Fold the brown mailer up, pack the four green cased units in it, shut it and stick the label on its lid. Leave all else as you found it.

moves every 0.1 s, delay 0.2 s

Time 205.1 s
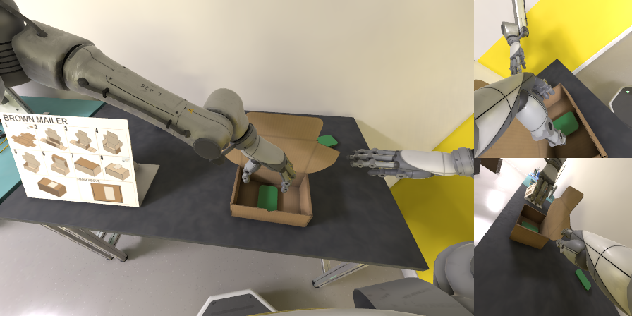C549 R604617323485598509415482550039t530605601i529655605m505666610r481656605e644520241 L516608317501600501401501516087t510501634i525397635m506397636r489396632e412520314

L492489490
L498499498
hold
hold
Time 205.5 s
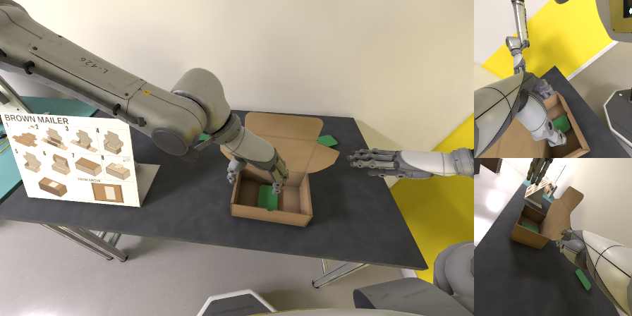C548 R604617323485598509415482550039t530605601i529655605m505666610r481656605e645520242 L508596309501600501401501516087t510501634i525397635m506397636r489396632e403510308

hold
hold
L499499497
hold
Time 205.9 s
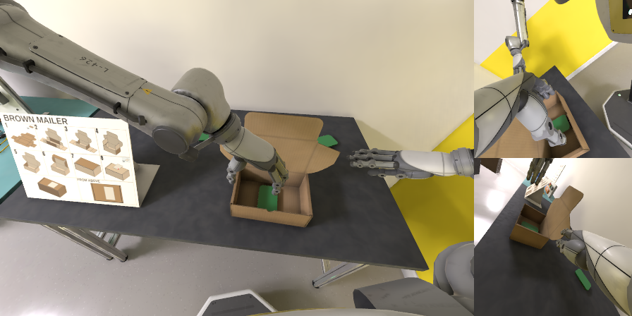C549 R604617323485598509415482550039t530605601i529655605m505666610r481656605e645520241 L508596309500600500401500516087t510501634i525397635m506397636r489396632e403511307

hold
hold
hold
hold
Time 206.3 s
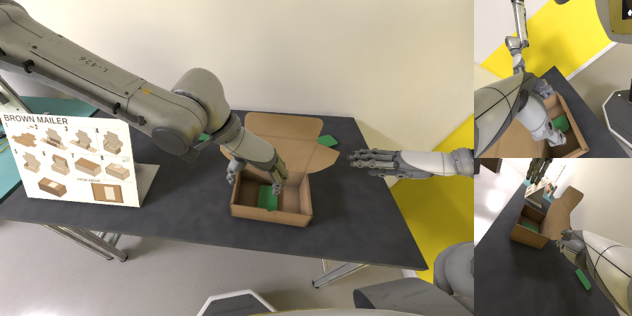C549 R604617323485598509415482550039t530605601i529655605m505666610r481656605e645520241 L508596308500600500401500516087t510501634i525397635m506397636r489396632e403510307

L500499499500499499500
L501498501499497498500
L502496502497495496500e494509501
L503494503496493495500e490514502
L504492504495491493500e489518502
L505491506493489491500e486519501
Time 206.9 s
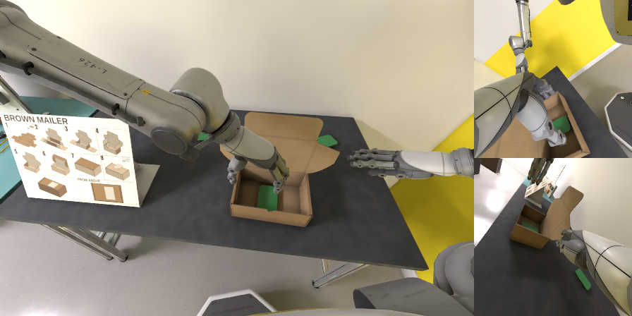C549 R604617323485598509415482550039t530605601i529655605m505666610r481656605e644520241 L509596309503600498401503513087t510501634i525397635m506397636r489396632e402512307

L505489507491488489500e483522500
L504486509490486488500e479524498
L502484511489484487500e479529497
L500482513487483485500
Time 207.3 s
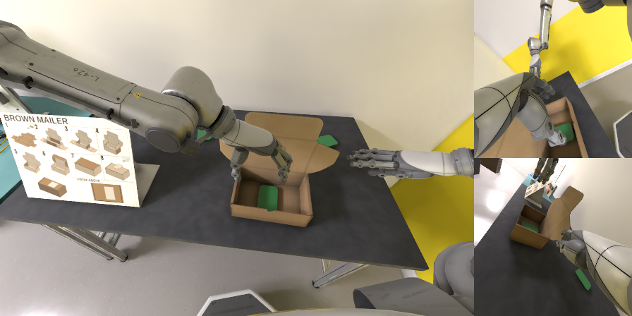C549 R604617323485598509415482550039t530605601i529655605m505666610r481656605e645520241 L512592312516598489401516496087t510501634i525397635m506397636r489396632e395519307

L497480515485483483500
L492479517483482482500e474535489
L487479519481482481500e471535485
L482478520479482480500e471538482
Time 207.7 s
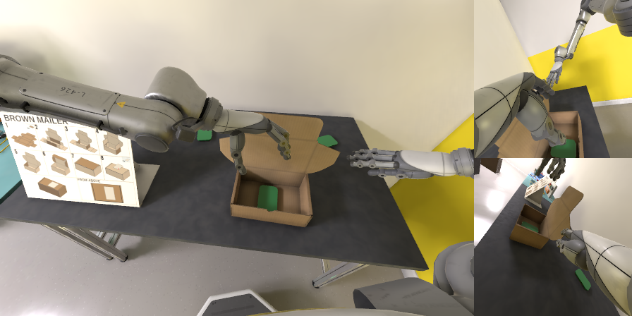C549 R604617323485598509415482550039t530605601i529655605m505666610r481656605e645520241 L513584317539589478411532469087t510501634i525397635m506397636r489396632e385532305

L476478519478482480500e470539478
L470479518478483480500e470539474
L464482517477485479500e469539469
L458485514476486479500e471538465
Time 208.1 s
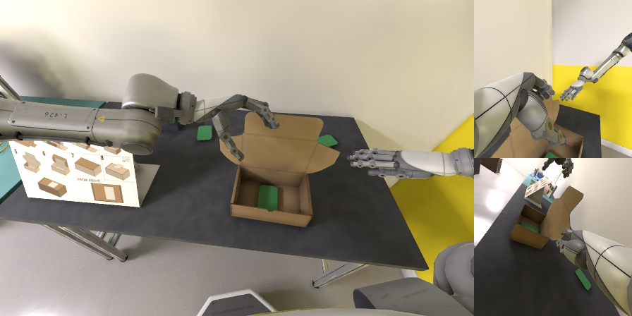C549 R604617323485598509415482550039t530605601i529655605m505666610r481656605e645520241 L506573326571563469437539433087t510500634i525397635m506397636r489396632e369550294

L453487511476488479500e473535461
L450492506476490480500e475531459
L448497501475492481500e477528456
L448501495475494482500e478524452
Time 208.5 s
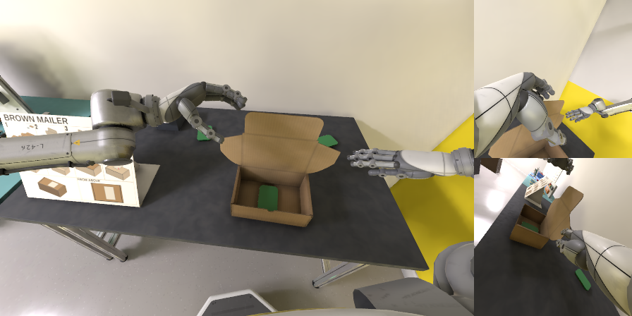C549 R604617323485598509415482550039t530605601i529655605m505666610r481656605e645520241 L492565332589533469459529413087t510500634i525397635m506397636r489396632e360561282

L449505490476496484500e481522451
L454507488481497487500e486523454
L462508490492497491500e493532460
L469506494505495494500e501543467
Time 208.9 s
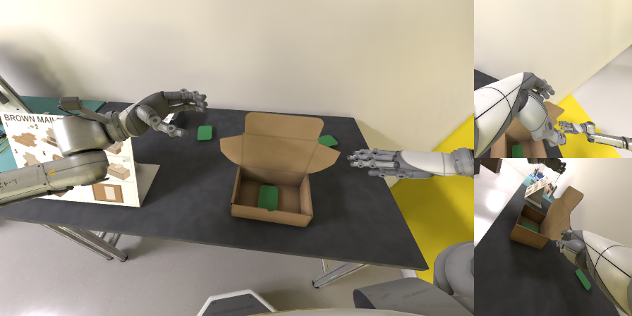C549 R604617323485598509415482550039t530605601i529655605m505666610r481656605e645520241 L471564332596499473473505404087t510501634i525397635m506397636r489396632e351571262

L469505497514492497500e507549469
L462506498520489501500e509549464
L453508495524488506500e510544459
L447510489527488511500e511537457
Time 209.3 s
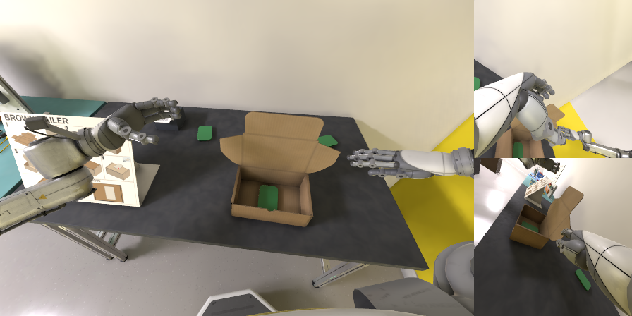C549 R604617323485598509415482550039t530605601i529655605m505666610r481656605e645520242 L456566329598491481482509402087t510501634i525397635m506397636r489396632e350586246

L444514484529489517500e510529456
L442519481528489522500e509521457
L440524479525490525500e509515457
L438529477520490528500e509511458
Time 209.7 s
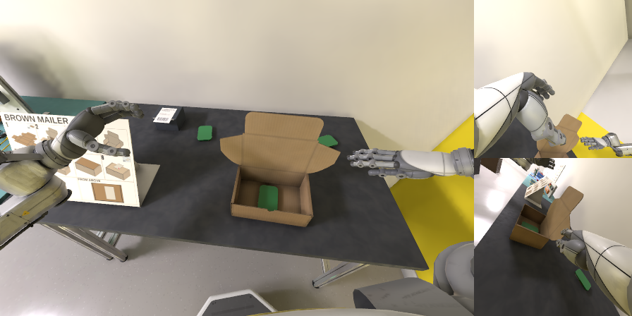C549 R604617323485598509415482550039t530605601i529655605m505666610r481656605e645520242 L432573326599516502494547412087t510500634i525397635m506397636r489396632e354602223

L437533474515491529500e509507458
L436536471510491529500e509504459
L434536467506492529500e509500460
L434535463502492529500e509497462
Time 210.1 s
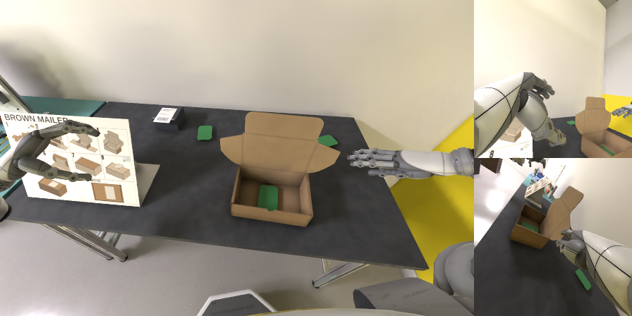C549 R604617323485598509415482550039t530605601i529655605m505666610r481656605e645520242 L409585318586546523486564424087t510500634i525397635m506397636r489396632e357605208

L436533460499492528500e509494464
L438530457496493526500e509492466
L441526454494494523500e508490468
L445522452492494521500e508489470
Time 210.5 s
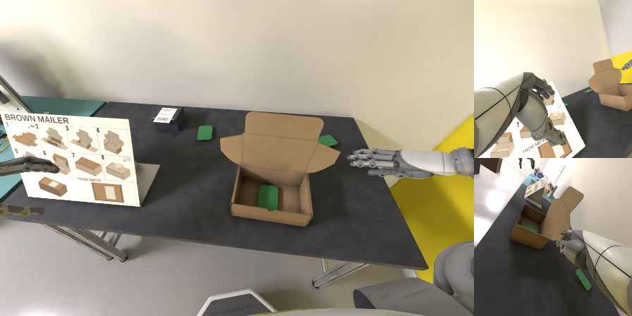C548 R604617324485598509415482550039t530605601i529655605m505666610r481656605e645520242 L381601304557574535471558424087t510500634i525397635m506397636r489396632e362605191

L451518452491495519500e507489473
L456514453491495516500e507489476
L462511456491496514500e506489478
L468508460491496512500e506490481
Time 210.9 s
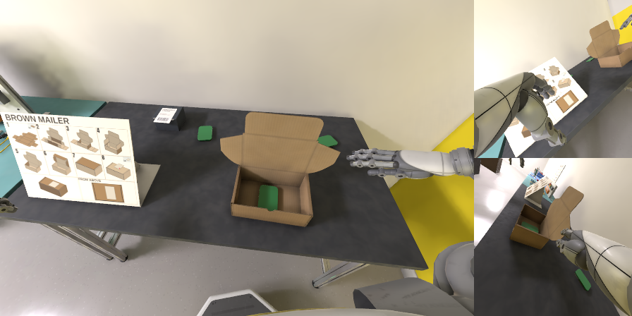C548 R604617324485598509415482550039t530605601i529655605m505666610r481656605e645520243 L356612284529591531463540416087t510500634i525397635m506397636r489396632e366602178

L474505465492497509500e505491485
L480503471494498507500e504492488
L485502478495498506500e503494491
L490501485496499504500e502496494
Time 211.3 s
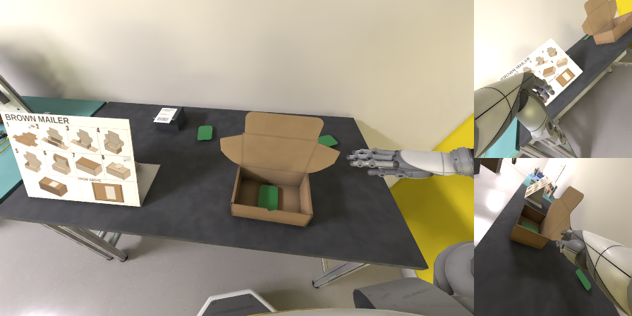C548 R604617324485598509415482550039t530605601i529655605m505666610r481656605e645520243 L342616267512597521463524410087t510500634i525397635m506397636r489396632e369598170

L495500492
hold
hold
hold
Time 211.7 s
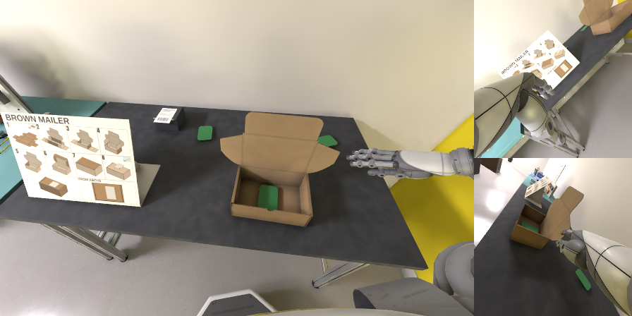C548 R604617324485598509415482550039t530605601i529655605m505666610r481656605e645520243 L337617260507598516464518408087t510500634i525397635m506397636r489396632e370597168

hold
L501500500
L502500501
hold
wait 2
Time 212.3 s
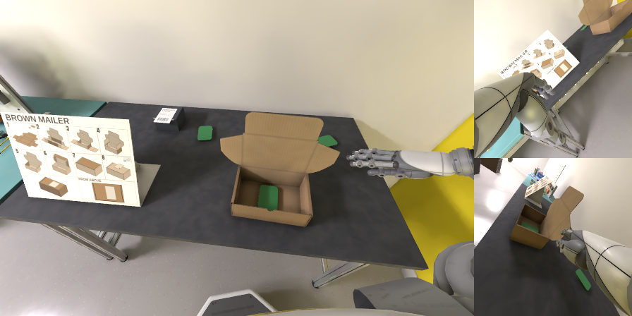C548 R604617324485598509415482550039t530605601i529655605m505666610r481656605e645520243 L337617261507599516464517408087t510500634i525397635m506397636r489396632e370597168

Rt499496504i500498503m500499501
Rt494474522i499488512m500491508r501497504
Rt487438535i498478520m501475519r503488512
Rt482404529i497469523m501463520r506471521
Rt485415513i497471518m501463515r506465521
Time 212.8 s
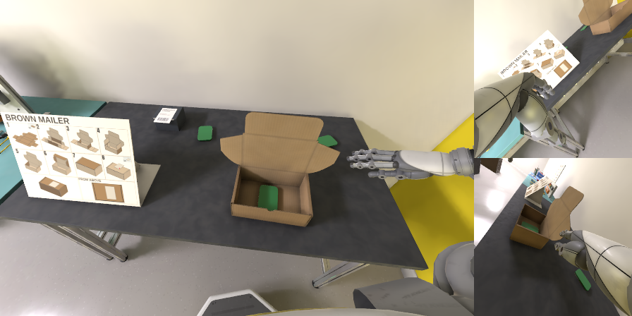C548 R604617324485598509415482550047t527591614i528648613m505660615r482655607e645520243 L337617261507598516464517408087t510500634i525397635m506397636r489396632e370597168

Rt491446499i498479510m501474507r504478512
Rt496473495m501485503r502484506
Ri500497501m500493501
Rm500496500
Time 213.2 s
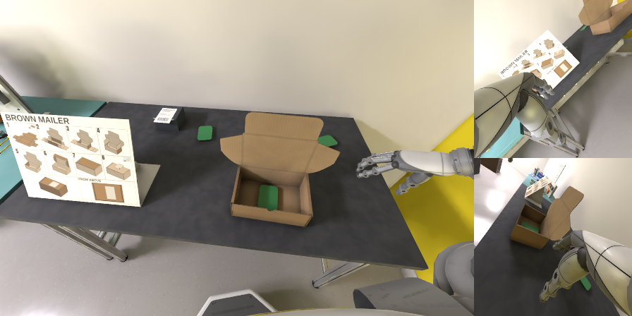C548 R604617324485598509415482550101t510498635i525612635m506618635r488621629e645520243 L337617261507598516464517408087t510500634i525397635m506397636r489396632e370597168

Rt500502500i500500499m500495500r500494500
Rt501505500i500498499m500494500r500494500
Rt501506500i500499499m500494500
Rt501505500i500500499m500494500r500495500
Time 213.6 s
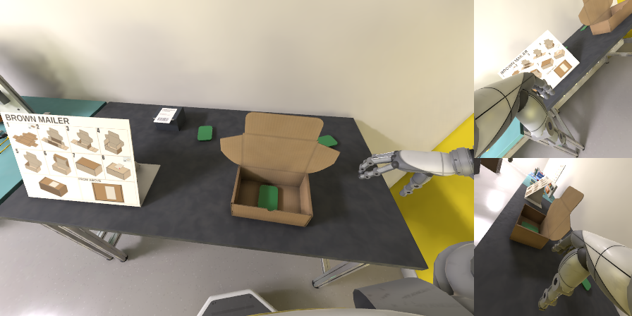C548 R604617324485598509415482550101t509492634i525607636m507611635r489611631e645520243 L337617261507598516464517408087t510500634i525397635m506397636r489396632e370597168

Rt501504500i500498499m500495500r500495500
Rt500504500i500498500m500499500
Rt500510501i500494501m500498500
Rt500500501i500498500m500499500
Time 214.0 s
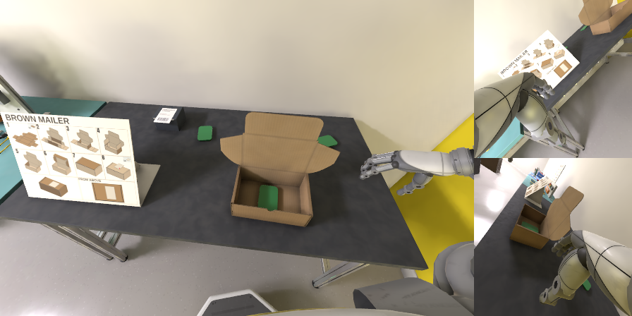C548 R604617324485598509415482550089t510499634i525605635m506603635r489604631e645520243 L337617261507598516464517408087t510500634i525397635m506397636r489396632e370597168

Rt500498500
hold
hold
hold
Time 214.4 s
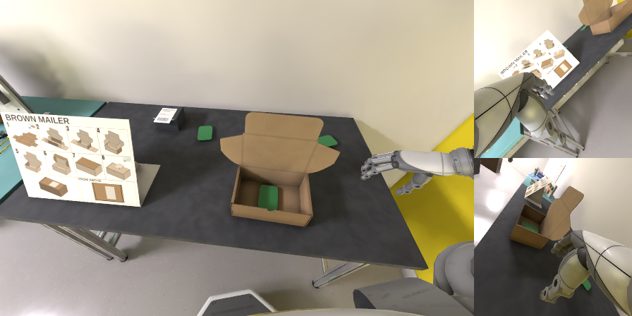C548 R604617324485598509415482550086t510500634i525603635m506603635r489604631e645520243 L337617261507598516464517408087t510500634i525397635m506397636r489396632e370597168

hold
hold
hold
R501500500
hold
R501500500
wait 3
R500500504500501500500
R500502513500503500500
R500506527501506501500
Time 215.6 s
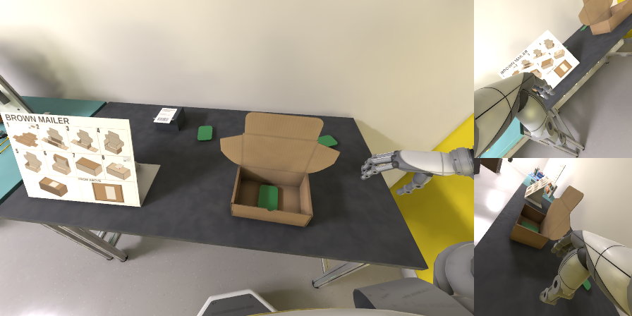C548 R605617324485598509415482550087t510500634i525603635m506603635r489604631e646520243 L337617261507598516464517408087t510500634i525397635m506397636r489396632e370597168

R499509541501509501500
R498511554501512501500
R495513564501515501500
R491514572500517500500
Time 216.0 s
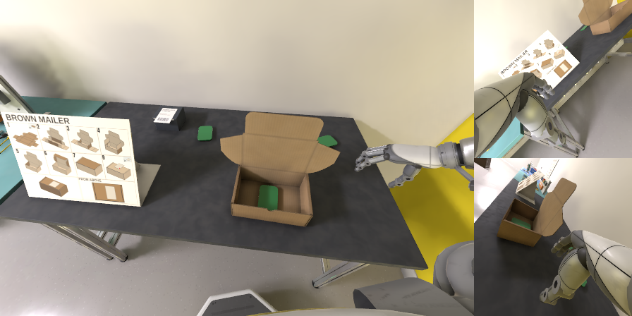C548 R604620338485598511421481559087t510500634i525603635m506603635r489604631e647526255 L337617261507598516464517408087t510500634i525397635m506397636r489396632e370597168

R486514578500519500500e491522559
R480513581499520499500
R474512580498520498500
R468510577497521498500
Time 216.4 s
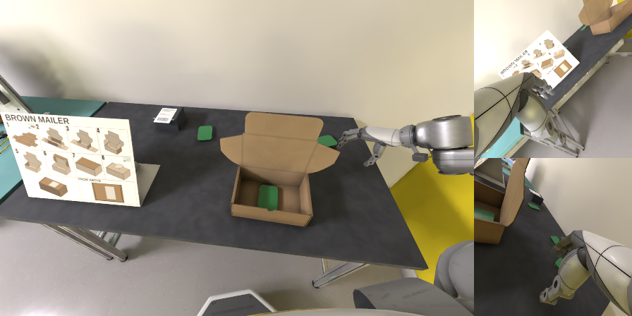C548 R601626364485598512436481574087t510500634i525603635m506603635r489604631e645533273 L337617261506599516464517408087t510500634i525397635m506397636r489396632e370597168

R463507570497520498500e466514561
R458504563497519497500e461514558
R456503552496518496500e458510552
R456501544496516496500e456509547
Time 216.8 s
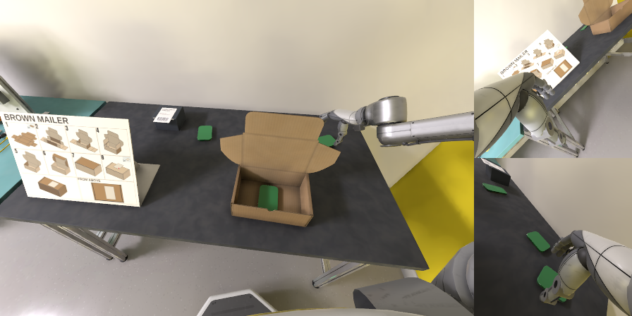C549 R588631396490599510459487590087t510500634i525603635m506603635r489604631e633538300 L337616260506599516464517408087t510500634i525397635m506397636r489396632e370597167

R459499534496514496500e458506539
R462497525496511496500 L501499499
R469496517497509496500
R477497512498507497500
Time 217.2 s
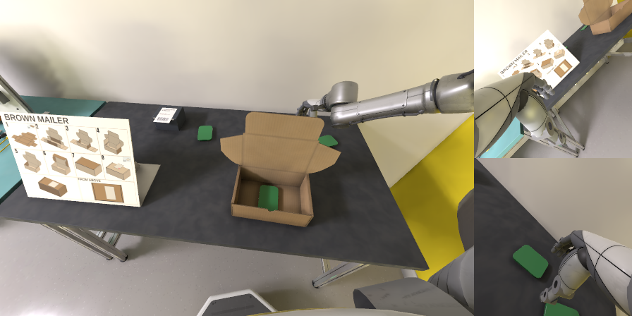C549 R571633415496600503481496598087t510500634i525603635m506603635r489604631e615541320 L338617260506599516464517408087t510500634i525397635m506397636r489396632e371597167

R486498507499504498500
R494498502
hold
R501499499
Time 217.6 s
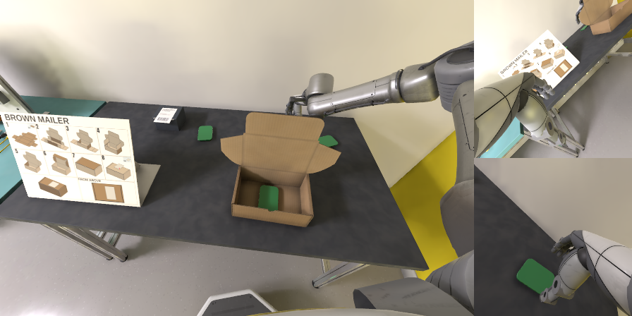C549 R560632421500600499491501600087t510500634i525603635m506603635r489604631e604540328 L338617260507599516464517408087t510500634i525397635m506397636r489396632e371597167

hold
hold
R500509499501501500500
R498521500501503500500
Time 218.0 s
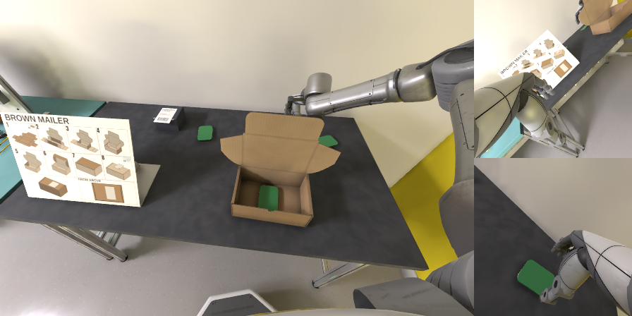C549 R560632421500600500491500600087t510500634i525603635m506603635r489604631e604540328 L338617260507598516464517408087t510500634i525397635m506397636r489396632e371597167

R498529500500503500500
R498528500500503500500
R499524500
R500519500
